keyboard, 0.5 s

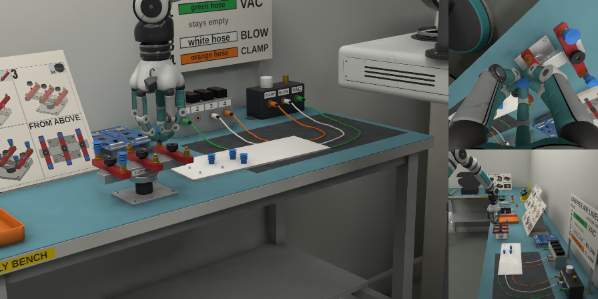R -139 377 1439, 0 100 0, -57 0 82, 12, tips 0 -13 147, 13 -4 146, 8 12 146, -9 12 146, -14 -4 146. Camera 1399, -1 28 96, 100 3 0

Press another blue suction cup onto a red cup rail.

> a8 f4 s12 x12 middle -1 1 0 little 0 -1 0
